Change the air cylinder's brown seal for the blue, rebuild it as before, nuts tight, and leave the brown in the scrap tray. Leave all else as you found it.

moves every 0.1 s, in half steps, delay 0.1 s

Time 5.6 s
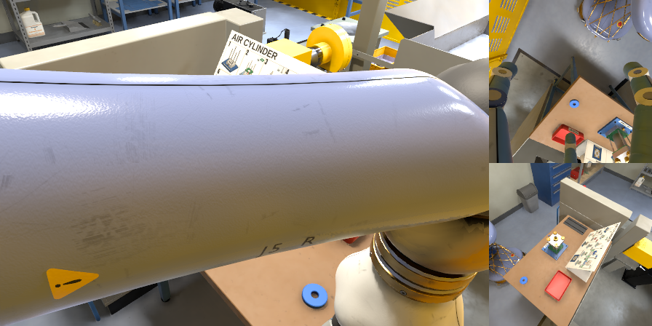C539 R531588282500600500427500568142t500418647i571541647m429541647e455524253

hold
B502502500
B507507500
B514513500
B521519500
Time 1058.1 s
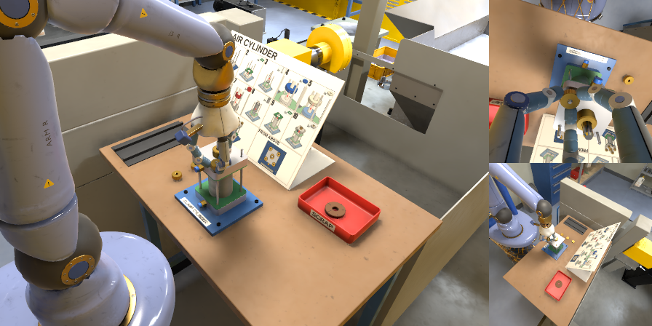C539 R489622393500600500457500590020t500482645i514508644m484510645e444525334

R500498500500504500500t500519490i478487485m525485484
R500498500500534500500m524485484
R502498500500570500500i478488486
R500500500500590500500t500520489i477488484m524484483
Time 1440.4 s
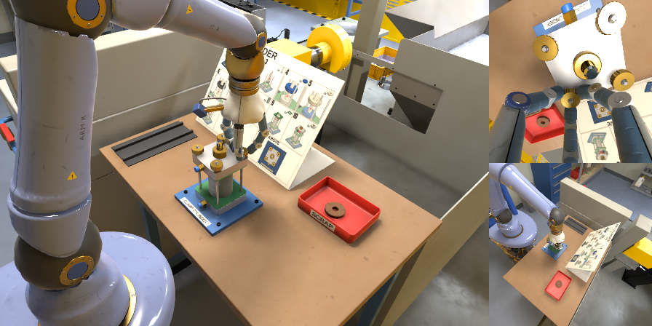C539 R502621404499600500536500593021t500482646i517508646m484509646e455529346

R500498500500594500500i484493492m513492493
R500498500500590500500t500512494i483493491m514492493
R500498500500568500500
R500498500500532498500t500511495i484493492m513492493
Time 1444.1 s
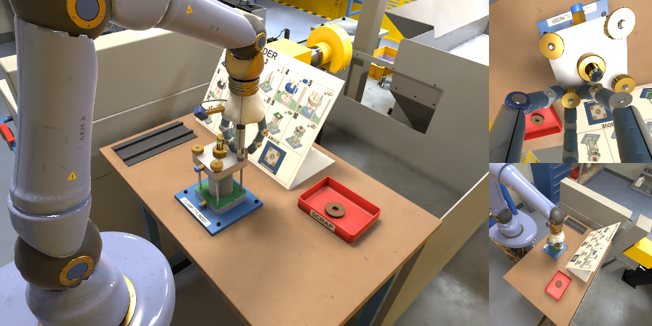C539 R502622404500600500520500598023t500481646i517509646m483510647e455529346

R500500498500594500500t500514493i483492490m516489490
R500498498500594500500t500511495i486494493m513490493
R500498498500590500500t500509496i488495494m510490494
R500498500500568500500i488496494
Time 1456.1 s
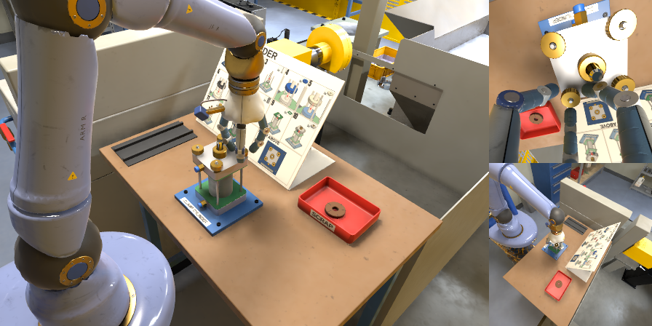C539 R503621404500600500508500600034t500475646i521512646m478512647e455529346

Rt500504501i496498500m504498500
Rt500504501i497498500m503498500
Rt500503499i495497498m506497498
Rt500514493i481489490m519489490
R500500500500520500500t500515492i480488488m521488488
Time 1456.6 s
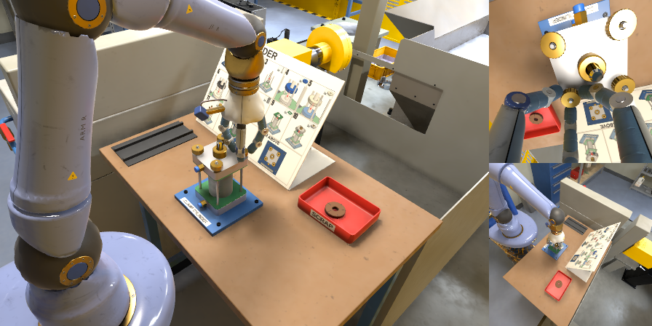C539 R503622404500600500508500600023t500480646i517510646m483510646e455529346

R500500500500558500500t500515493i480489489m520488488
R500500500500584500500t500515493i480489488m520487487
R500500500500592500500t500513494i481491490m518488489
R500500500500594500500t500515493i480490489m519487488
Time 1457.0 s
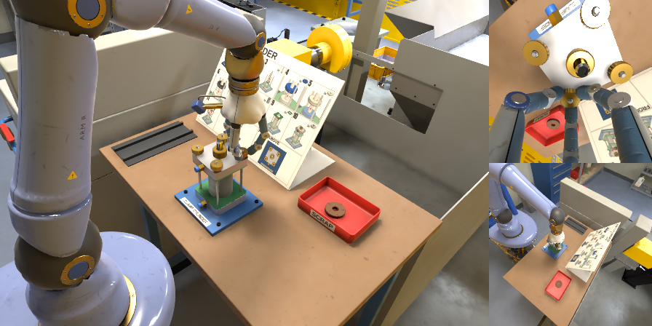C539 R503622404500600500552500585020t500481645i516508645m485510646e454529346

R500500498500592500500
R500500498500568500500
R500500500500532500500
hold
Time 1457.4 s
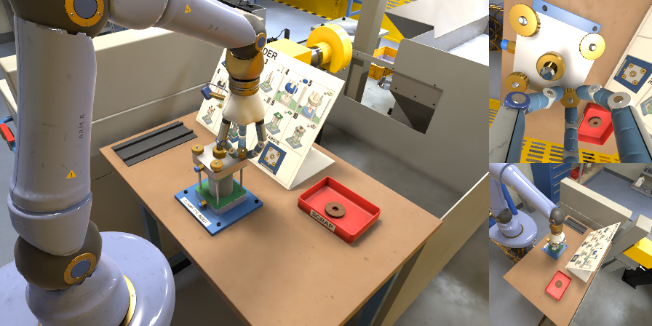C539 R503622404500600500590500544020t500481645i516508646m485510646e454529347

Rt500509496i487494493m512490493
hold
Rt500505498i493497497m506495497
Rt500501500i500499500m501500500
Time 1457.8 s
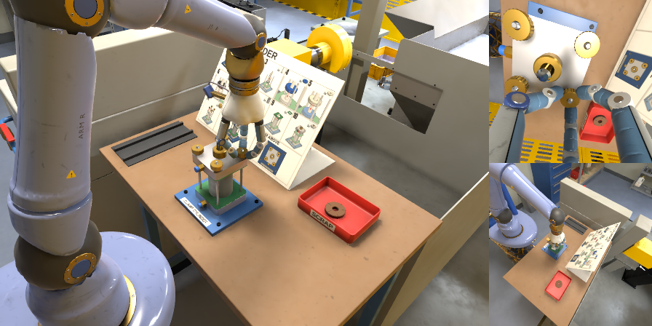C539 R503622404500600500590500543022t500480646i516509646m484510646e454529347

Rt500499500i501500500m500501500
Rt500499500i501500500m499501500
Rt500498499i501501499
Rt500498500i502501500m498501500
Rt500497500i503502500m497502500
Rt500498500
Rt500498500i503502500m497501500
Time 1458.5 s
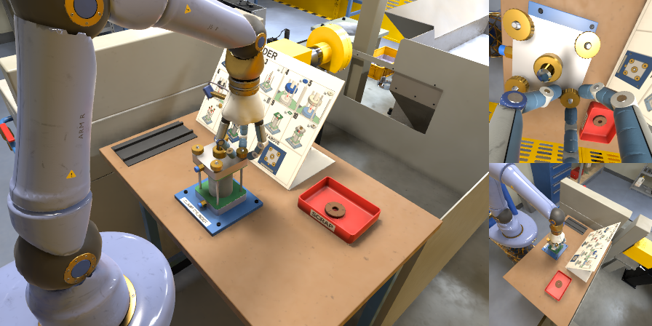C539 R503622404500600500590500543029t500477646i520510646m481512646e454529347

hold
R500500498500480500500t500498501i502502501
R500500498500442500500m499500500
R500498498500416500500
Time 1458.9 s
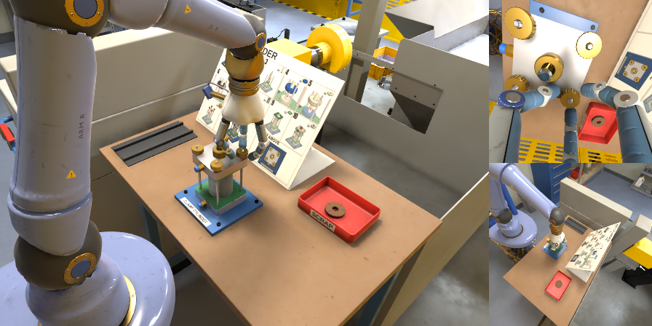C539 R503622404500600500584500554034t500475646i522512646m479513646e454529347

R500498500500408500500
R500500502500408500500
R502500502500408500500
R500500500500430500500
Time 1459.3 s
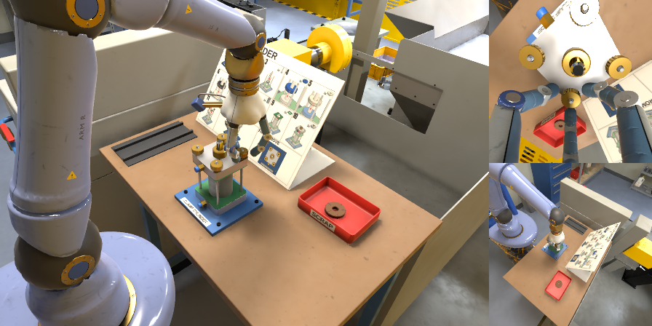C539 R503622404500600500530500595035t500474647i522513647m478513646e455529346

R500500500500468500500
hold
hold
hold
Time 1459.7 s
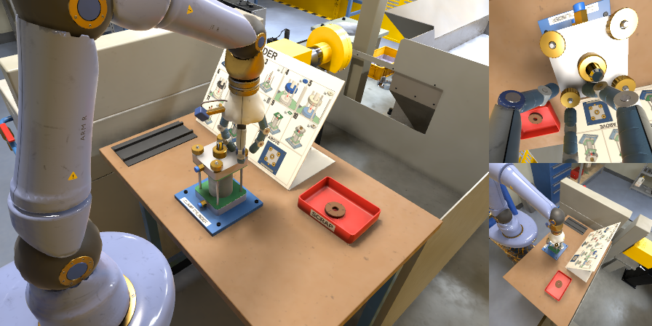C539 R503622404500600500508500600035t500474647i522513647m478513646e455529346

Rt500505500i495497500m504498500
hold
Rt500505500i495497500m504498500
Rt500505498i494497497m505497498
Rt500514494i483490491m516490492
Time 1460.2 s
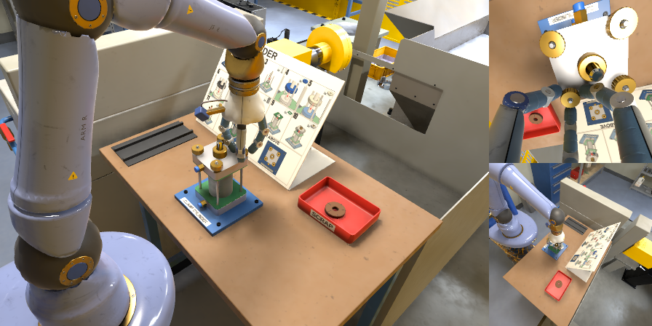C539 R503622404500600500508500600026t500479647i518510647m482511646e455529346

Ri482490490m517490491
R500498498500520500500t500513494i483490490m516491491
R500498498500556500500i483490490
R500498498500584500500i483490491m514492492
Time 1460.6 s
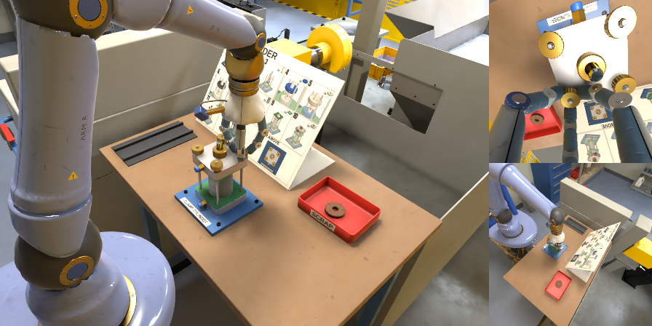C539 R503622404500600500520500598021t500482646i517509646m485509645e455529346

R498498498500594500500t500513494i482490490m515491491
R498498500500594500500t500514493i480489489m517490490
R500498500500592500500t500515492i479488487m518488488
R500498500500568500500t500515493i479488488m518489489
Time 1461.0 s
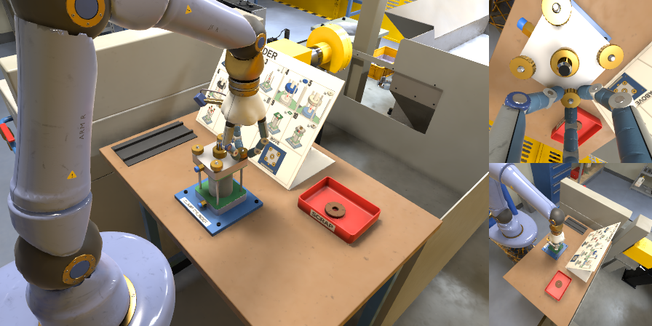C539 R503622404500600500579500562021t500482646i517509646m485509645e454529347

R500498500502532500500t500514493i480489488m517489490
Rt500512494i483490490m514491492
Rt500509496i487492493m511493494
hold
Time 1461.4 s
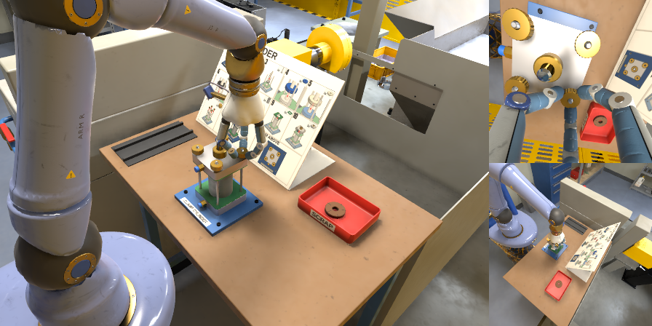C539 R503622404500600500590500543021t500481646i517509646m484509645e454529347

Ri486492493
Rt500508497i489494495m509495496
Rt500503499i496498499m503498499
Rt500499500i501500500m499500500
Rt500499500i501500500m499501500
Rt500498499i501501499m499501499
Rt500498499i502501499m498501499
Rt500497500i503502500m497502500
hold
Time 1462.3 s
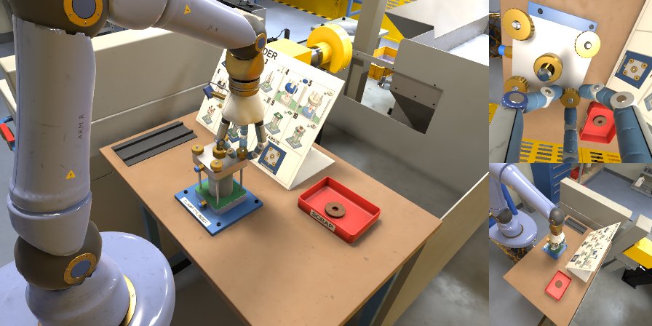C539 R503622404500600500590500543027t500478646i519511646m482510645e454529347

R500500500500494500500t500497501m497501501
R500500500500462500500i502501500m498501501
R500498500500426500500m498501501
R500498500500410500500t500499500i501501500
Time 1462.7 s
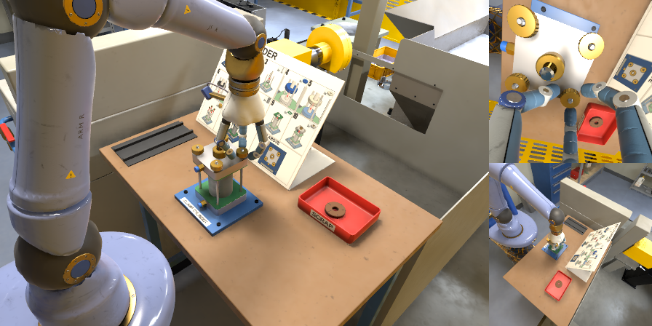C539 R503622404500600500580500560033t500475647i522512646m479512646e454529346

R500500500500406500500
R500500500500408500500
R500500500500416500500
R500500498500450500500
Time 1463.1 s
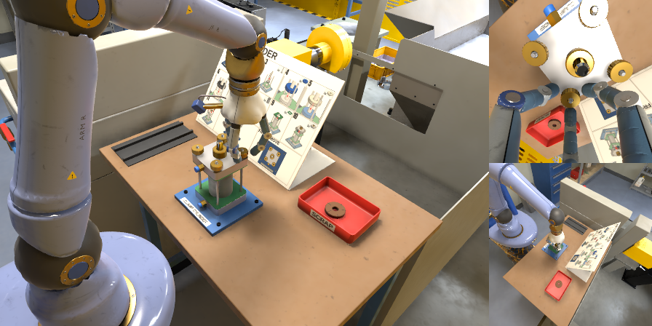C539 R503622404500600500523500597035t500474646i522513646m478512647e455529346

R500500500500482500500
hold
hold
Rt500503500i498499500m502499500
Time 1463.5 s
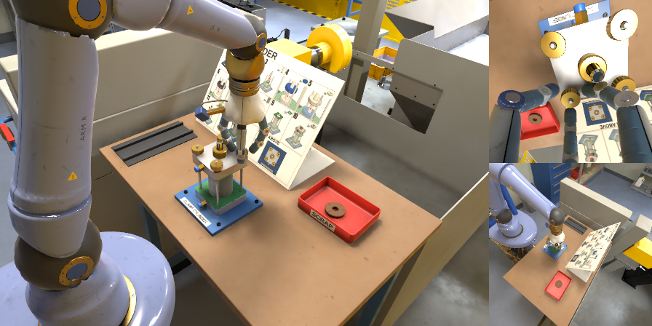C539 R503622404500600500507500600034t500475646i522513646m478512647e455529346

Rt500505500i496498500m504498500
hold
Rt500504500i496498500m504498500
Rt500504499i495497498m505497498
Rt500514494i483490491m518490491
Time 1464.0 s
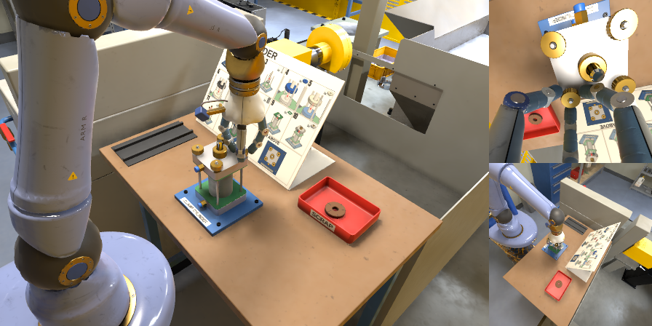C539 R503622404500600500507500600024t500480647i518510646m483510646e455529346

R500500500500508500500t500521488i475485483m526485482
R500500498500540500500t500520489i477486485m523486484
R500498498500572500500t500518491i479487487m520487487
R498498500500590500500i478487486m521487487
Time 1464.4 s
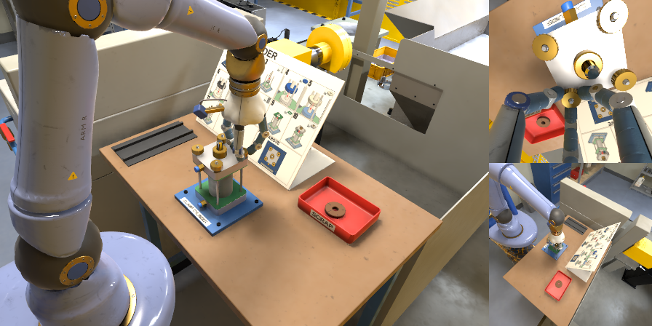C539 R503622404500600500536500593020t500482645i516510645m485509645e455529346

R498498500500594500500t500518491i477486485m521487486
R500496500500592500500
R500496502500582500500
R500496500500552500500i478486486
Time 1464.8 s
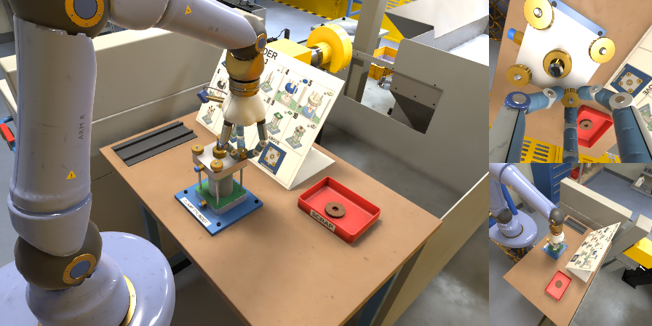C539 R503622404500600500587500550020t500482646i516510645m485509645e454529347

Rt500518491i479487487m521488487
hold
Rt500517492i480487488m520489488
hold
Rt500516492i481487488m519489489
R500496500i482488489m518490489
R500494500t500515493i483488490m517490490
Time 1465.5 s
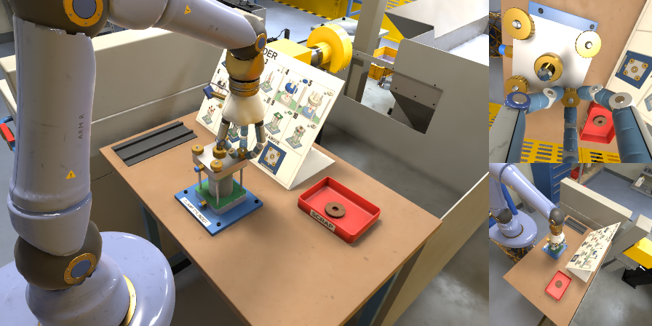C539 R503622404500600500590500543021t500481646i516510646m485509646e454529347

Rt500514493i484489490m516491490
Rm516491491
Ri485490491m515492492
Rt500513493
Rt500507497i492495496m508496496
Rt500500501i500499500m501500500
Rt500499500i501500500m499500500
Rt500499500i501501500m499501500
Rt500499499i501501499m499501499
Rt500498499i502501499m498501499
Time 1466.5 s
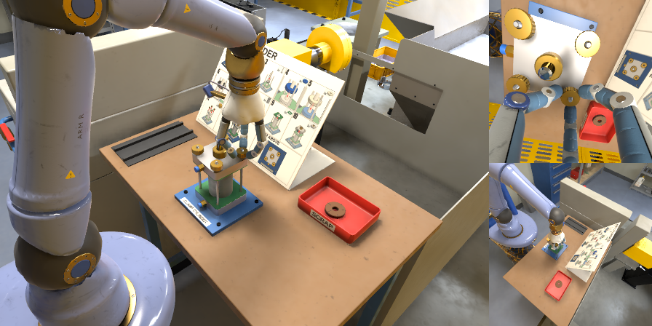C539 R503621404500600500590500543026t500478646i518511646m483510646e454528346

Rt500497500i503502500m497501500
Rt500497500i502501500m497502500
Ri502501501m497502501
Rt500498500i502501501m497502501
R500500500500480500500
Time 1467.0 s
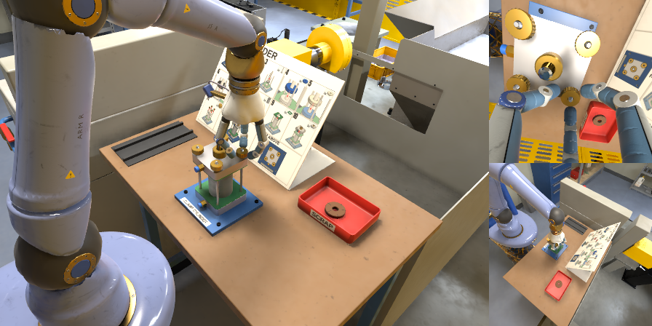C539 R503621404500600500590500543032t500475646i521512646m480512646e454528346

R500500500500444500500
R500498500500416500500
R500498500500406500500
R500500500500408500500
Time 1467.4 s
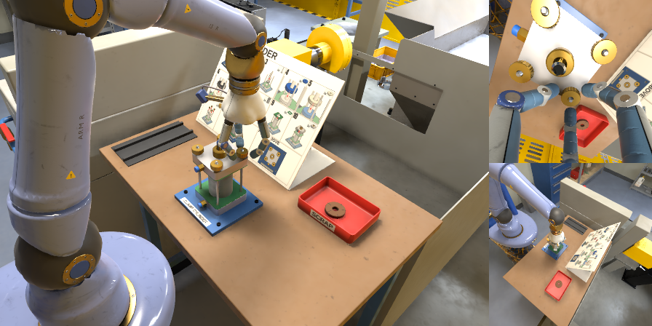C539 R503621404500600500561500579035t500474646i522513646m478513647e454528346

R500500500500410500500
R500500500500432500500
R500500500500468500500
hold
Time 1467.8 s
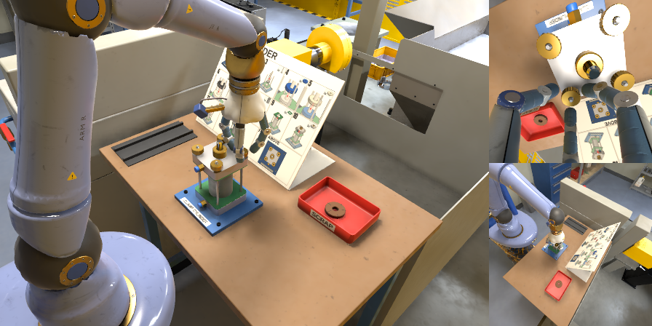C539 R503621404500600500509500600035t500474646i522513646m478513647e455529346

hold
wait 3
R500502500
hold
hold
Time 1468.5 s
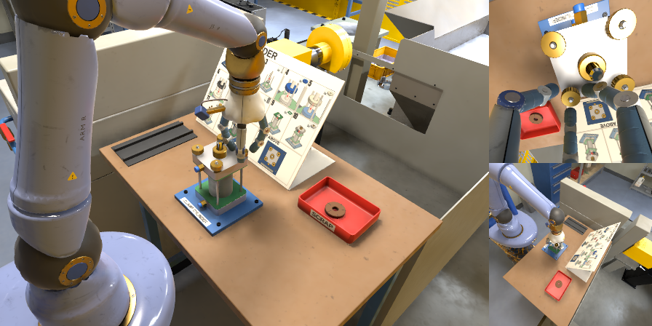C539 R503622404500600500508500600035t500474646i522513646m478513647e455529346

hold
Rt500504500i496498500m504498500
hold
Rt500504500i496497500m505497500
Rt500501500i499499500m501499500
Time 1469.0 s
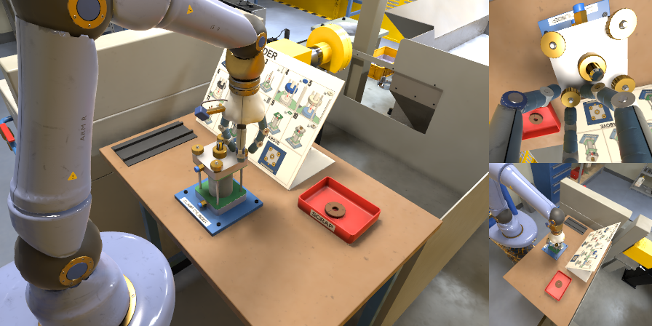C539 R503622404500600500508500600027t500478646i518511647m482511647e455529346

Rt500510496i488493494m513493494
Rt500521490i475485484m525485484
Rt500525486i469482477m531482477
Rt500523487i471483479m529483478
R500498498500520500500t500521488i473485481m527483480
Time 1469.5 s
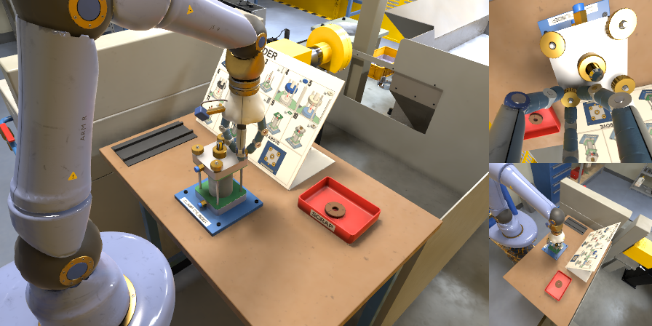C539 R503622404500600500508500600020t500482645i515509645m485510646e455529346

R500498498500556500500t500516492i479489487m520487486
R500498498500584500500t500513494i481490490m517487489
R500498498500594500500t500515493i479489488m520486487
R500500498500594500500t500517491i477487485m522485485
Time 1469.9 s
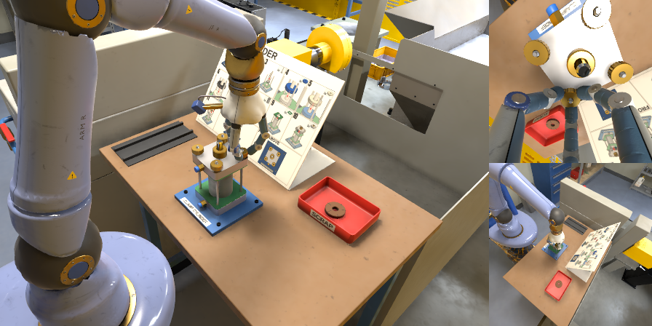C539 R503622404500600500552500585020t500482645i516509646m485510646e454529346

R500500498500592500500i476487484m523485484e491500509
R500500498500570500500i477488485m521485485
R500500500500532500500i477489486m521485486
Rt500514493i480491489m518487488
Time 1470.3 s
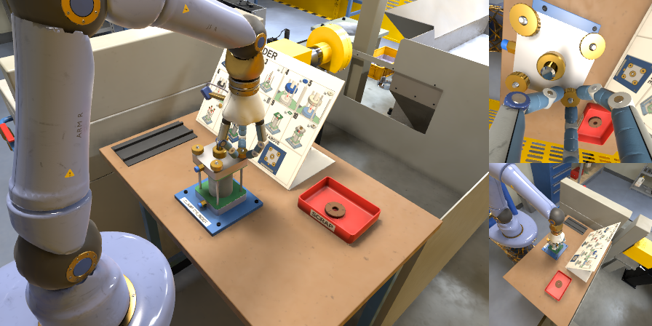C539 R503622404500600500590500543020t500482645i516508645m485510645e453528347

Rt500516492i478489487m520486487
Rt500511495i484493492m514489492
Rt500506497i492496496m507494496
Rt500501500i500499500m501500500
Rt500499500i501500500m500501500
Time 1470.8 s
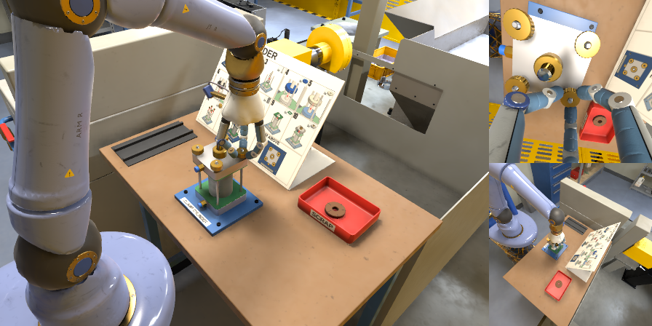C539 R503622404500600500590500543023t500480646i517509646m484510646e453528347

Rt500499500i501501500m499501500
Rt500498500i501501500
Rt500498500i502501500m498501500
Rt500497499i502501499m497501499
Rt500499500i502501500m497501500
Rt500498500i502502500m497501500
Rt500498501i502502501m497501501
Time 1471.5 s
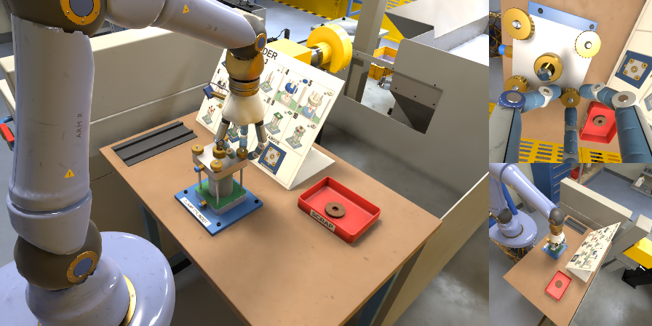C539 R503622404500600500590500543030t500477646i520511646m480512646e453529347

R500498498500480500500
R500498498500442500500i502501501
R500500500500416500500t500499500
R500500500500406500500
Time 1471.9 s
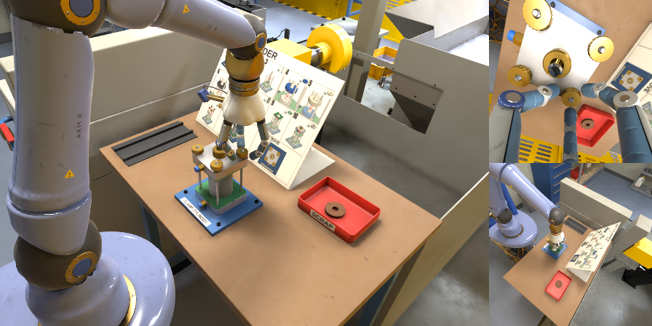C539 R503622404500600500568500573035t500475646i522513647m478512647e453528347

R500500500500406500500
R500498500500410500500
R500500500500432500500
R500500500500468500500
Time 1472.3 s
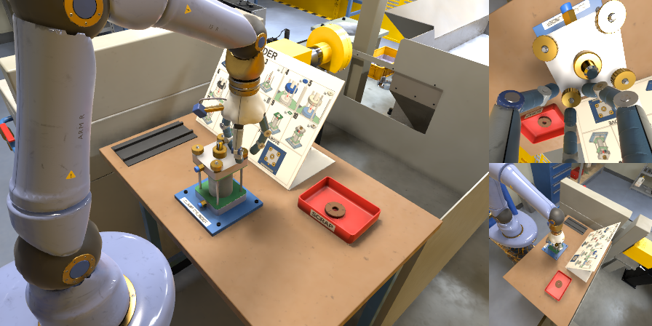C539 R503622404500600500511500599035t500474646i522513647m478512647e454528346

hold
hold
Rt500502500i497498500m502499500
Rt500504500i495497500m504498500
Rm504498500
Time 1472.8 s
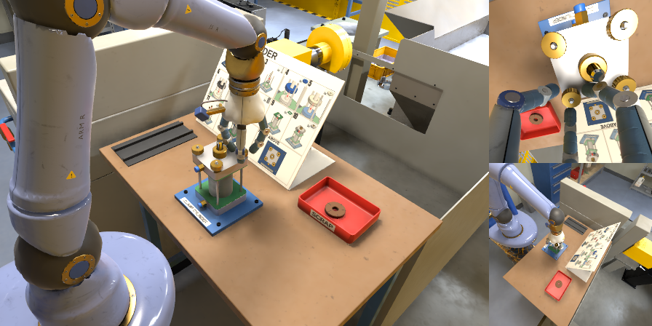C539 R503622404500600500508500600031t500476646i520512647m479512647e454528346

Rt500504501i496498500m504498500
Rt500503499i495497498m505497498
Rt500513494i481489489m518490490
R500500500500506500500t500522488i470483479m528484480
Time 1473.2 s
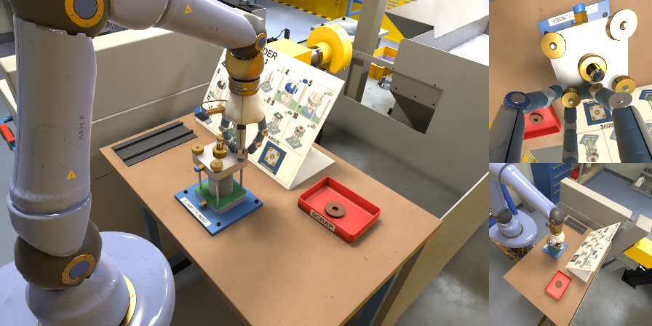C539 R503622404500600500508500600022t500481645i517509646m484509646e454528346

R500500498500538500500t500515492i476487485m522488486
R500498498500572500500t500510495i481491490m517491491
R500498498500590500500t500511494i479490488m518490489
R500498498500594500500t500514493i476488485m522488486
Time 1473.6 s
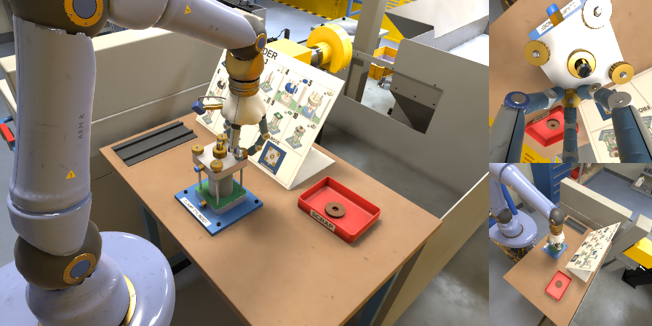C539 R502622404500600500552500586020t500482645i517508646m484509645e454528347

R500498498500594500500t500517491i473487482m524486484
R502498498500584500500t500518490i471486480m526486482
R502498498500550500500
R502498498500518500500i471487481m525487483
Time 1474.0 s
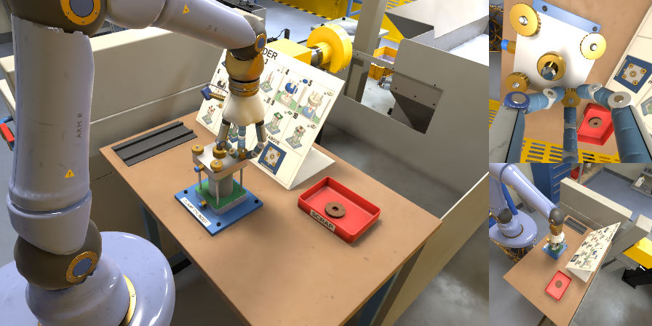C539 R503622404500600500590500544020t500482645i517508646m485508645e453528347

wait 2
Rt500513493i477490487m519490488
Rt500505498i492497497m507496497
Rt500499500i501500500m499500500
Rt500499500i501501500m499501500
Rt500499500i501501500m499501500
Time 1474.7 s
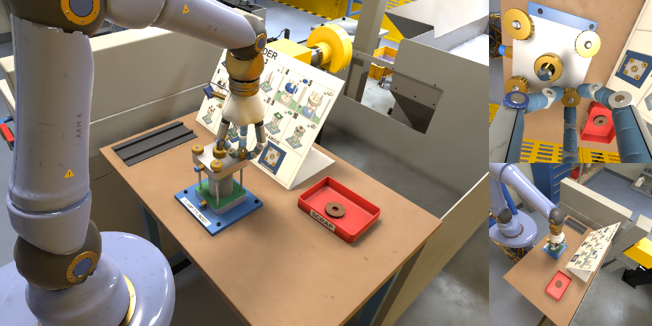C539 R503622404500600500591500542024t500480645i520509647m483509645e453528347

R500498500t500498500m498501500
Rt500497500i501501500
Ri501501499m498501500
Rt500500499i501501499
Rt500500501i502502500m498502500
R500500500500492500500t500498501m497502501
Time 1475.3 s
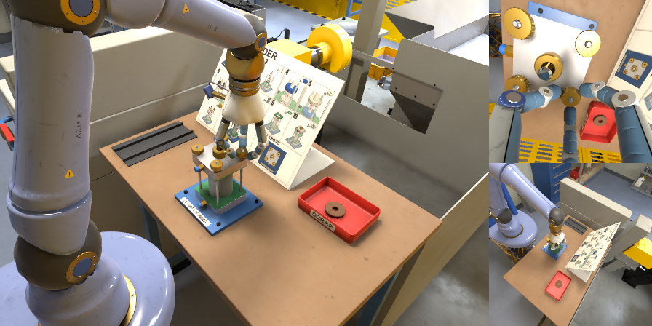C539 R503622404500600500591500543029t500478645i521510646m481511646e453528347

R500500500500460500500i501502501
R500500500500428500500t500498501
R500500500500410500500t500498500i500502500m499501500
R500500500500406500500t500499500i500501500m499501500
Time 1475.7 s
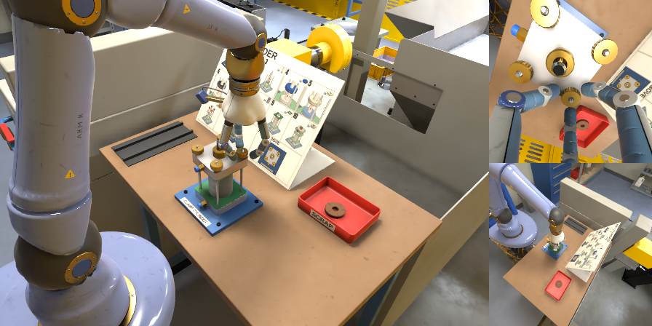C539 R503622404500600500561500579034t500475646i522512647m479512646e454528347

R500500500500408500500t500499500
R500500500500416500500
R500500500500448500500
hold
